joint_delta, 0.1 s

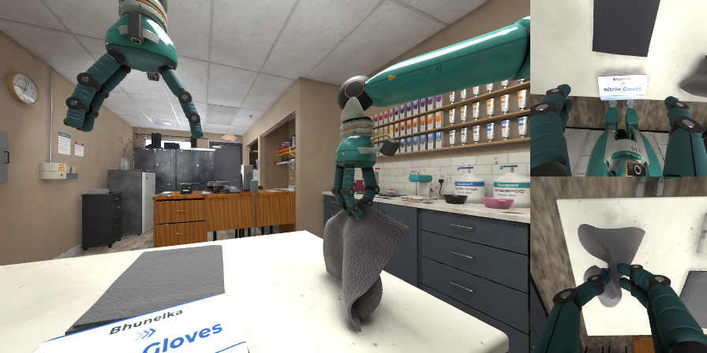R joints 102 80 -86 97 -74 87 125, 473 -329 1038, 0 0 -100, -4 100 0, 7, tips 0 -18 146, 12 5 147, -12 7 147. L joints 118 39 -72 67 -72 106 -33, 504 53 1184, 0 0 -100, 0 -100 0, 126, tips 0 75 145, 12 -74 147, -12 -74 147. Torso joints 477. Head -20 0. Camera 193 -30 1104, 94 -33 0, -33 -94 0

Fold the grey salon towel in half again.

R505509504489504514483493t500515495i500490495m500489495
